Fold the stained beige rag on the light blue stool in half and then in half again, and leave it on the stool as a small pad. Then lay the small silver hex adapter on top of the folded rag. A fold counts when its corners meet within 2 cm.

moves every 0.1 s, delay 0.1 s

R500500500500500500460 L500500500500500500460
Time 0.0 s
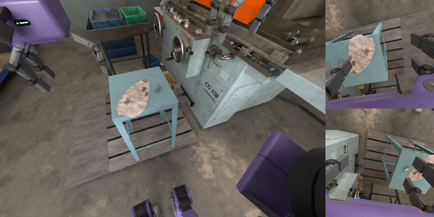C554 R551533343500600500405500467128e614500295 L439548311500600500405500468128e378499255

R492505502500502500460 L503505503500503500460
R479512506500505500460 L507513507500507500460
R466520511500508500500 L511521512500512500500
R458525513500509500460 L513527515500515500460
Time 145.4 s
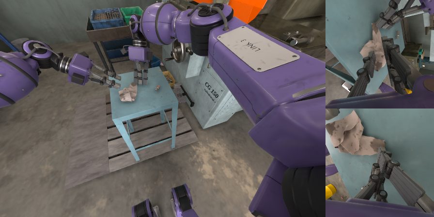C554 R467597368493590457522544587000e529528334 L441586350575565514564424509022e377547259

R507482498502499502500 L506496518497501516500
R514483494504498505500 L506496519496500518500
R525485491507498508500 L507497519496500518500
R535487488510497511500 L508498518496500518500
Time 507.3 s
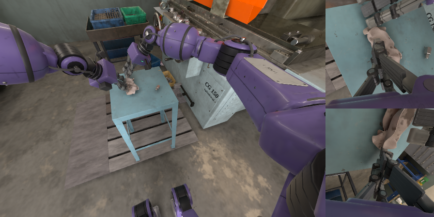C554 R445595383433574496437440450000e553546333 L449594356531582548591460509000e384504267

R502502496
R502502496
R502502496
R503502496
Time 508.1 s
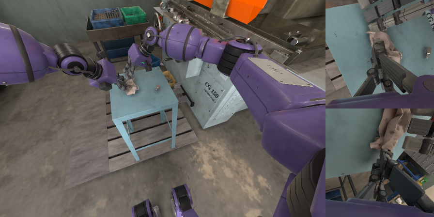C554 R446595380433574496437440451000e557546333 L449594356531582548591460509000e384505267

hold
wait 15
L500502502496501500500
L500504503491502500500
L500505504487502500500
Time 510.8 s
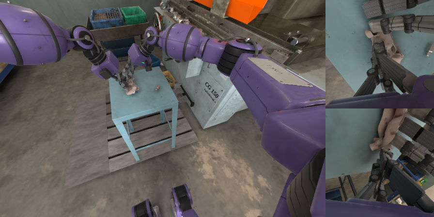C554 R446595380433574496437440451000e557546333 L449597358534593512592464517000e393512279

L500501501
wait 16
R500500500
R500498501
R500496502
R500495504 L500501500500500500500
R500494507
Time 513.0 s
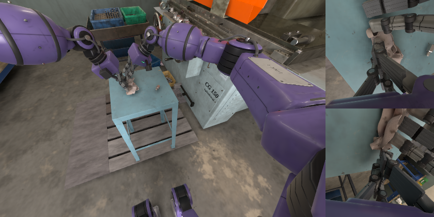C554 R447594380433574496437440450000e556545333 L449597358534593512592464517000e393512279

R501494509 L500501501
R505493511
R509491514
R511490515
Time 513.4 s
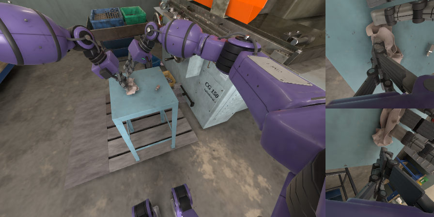C554 R448591384433574496437440450000e555544333 L449597358534593512592464517000e393512279

R510491514
R506495508
hold
hold
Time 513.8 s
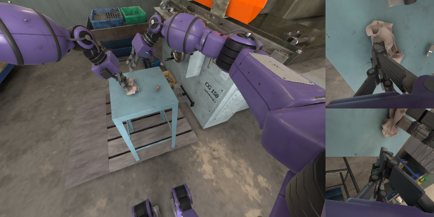C554 R451588389433574496437440450000e555543334 L449597358534593512592464517000e393512279

hold
hold
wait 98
R508502500 L500497500
R516504499 L500493499
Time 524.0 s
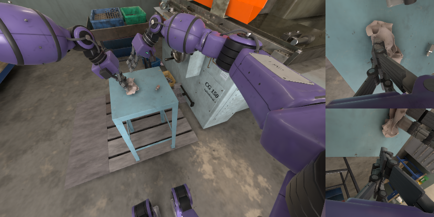C554 R453588389433574496437440450000e556543333 L449596358534593512592464517000e393512279

R520505497 L501490498500500500500
R518505496 L502490495499500500500
R513507495 L503494492498500500500
R507508494 L504498491497501500500
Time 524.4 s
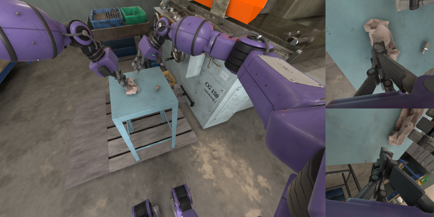C554 R460591387433574496437440450000e563544332 L450593356534593511592464517000e392509278

R504509493 L502503494497501500500
R503508493 L501507498
R502505496 L500508500499500500500
L500507500499500500500
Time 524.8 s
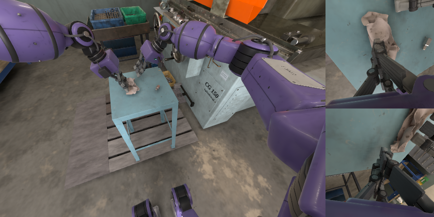C554 R461594384433574496437440450000e566546331 L451595354534594507592465518000e393510278

L500505500499500500500
L500504500499500500500
L500503500
hold
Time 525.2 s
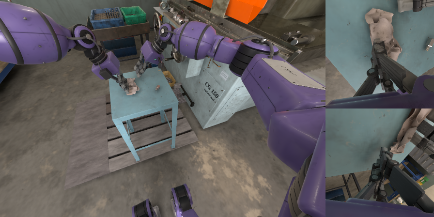C554 R461594384433574496437440450000e566546331 L451597354534594506592465518000e393512279

hold
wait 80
R498502499
R495503499
R493503498
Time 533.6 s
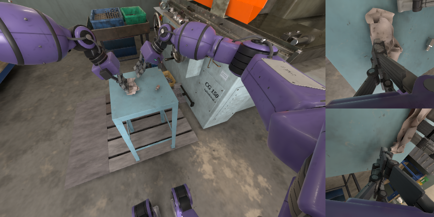C554 R460595384433574496437440450000e566546331 L451597354534594506592465518000e393512279

R493501498
R494500498
R494500498
R493500498
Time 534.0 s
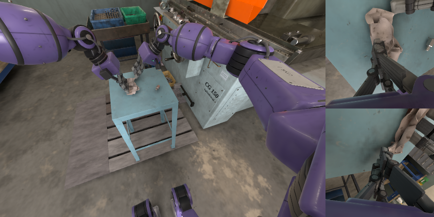C554 R458595383433574496437440450000e564546331 L451597354534594506592465518000e393512279

R493500498
R494499498
R495499498
R495499497
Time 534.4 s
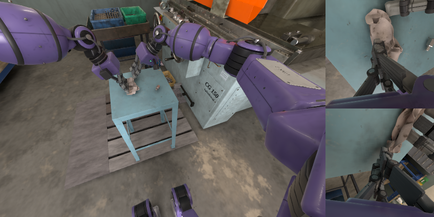C554 R455595382433574496437440450000e562546332 L451597354534594506592465518000e393512279

R495499498
R497499499
hold
R500500500
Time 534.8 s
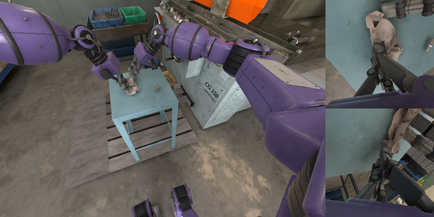C554 R454594382433574496437440450000e562546332 L451597354534594506592465518000e393512279

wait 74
R498499500
R496498499
R494498499
R494499498
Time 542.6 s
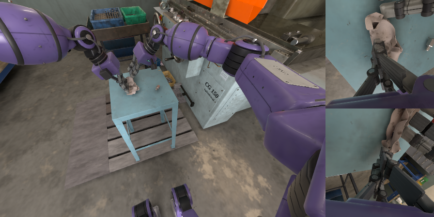C554 R452594381433574496437440450000e560546332 L451597354534594506592465518000e393512279

R495499498
R495499498
hold
hold
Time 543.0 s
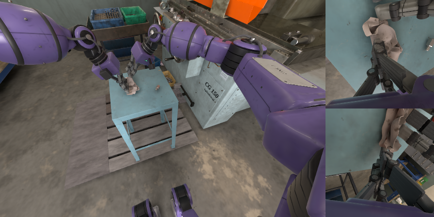C554 R450593381433574496437440450000e559546332 L451597354534594506592465518000e393512279

hold
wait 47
R499500498
R498500496
R498501495
